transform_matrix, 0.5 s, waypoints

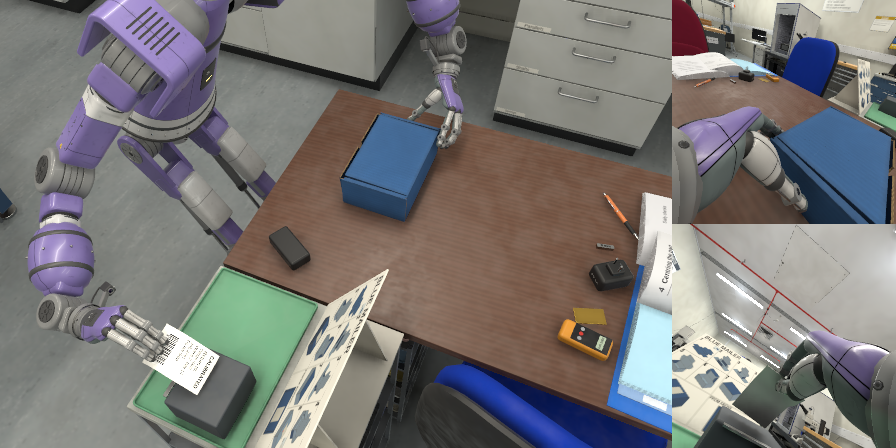R 284 -552 897, 94 1 -35, 35 1 94, 0, tips 16 43 123, 21 54 125, 4 52 126, -12 49 121. L 495 210 808, -33 -63 -70, -89 47 0, 94, tips 15 8 124, 21 -101 126, 4 -101 126, -13 -102 122. Base. Camera 768 -765 1771, -29 52 -80, 90 44 -4
right matrix: -0.017 0.345 0.938 0.284 1.000 0.009 0.014 -0.552 -0.003 0.939 -0.345 0.897; gripper: 0.000; thumb: 0.016 0.043 0.123; index: 0.021 0.054 0.125; middle: 0.004 0.052 0.126; ring: -0.012 0.049 0.121
left matrix: -0.326 -0.885 -0.332 0.495 -0.619 0.465 -0.632 0.210 0.714 0.000 -0.700 0.808; gripper: 0.094; thumb: 0.015 0.008 0.124; index: 0.021 -0.101 0.126; middle: 0.004 -0.101 0.126; ring: -0.013 -0.102 0.122
base: 0.000 0.000 0.000

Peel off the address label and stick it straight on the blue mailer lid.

right matrix: -0.033 0.371 0.928 0.304 0.999 0.014 0.030 -0.504 -0.002 0.928 -0.372 0.923; thumb: 0.017 0.059 0.116; index: 0.020 0.044 0.121; middle: 0.004 0.045 0.122; ring: -0.012 0.048 0.120
left matrix: -0.326 -0.885 -0.332 0.495 -0.620 0.465 -0.632 0.210 0.714 0.000 -0.700 0.808; ring: -0.013 -0.101 0.122
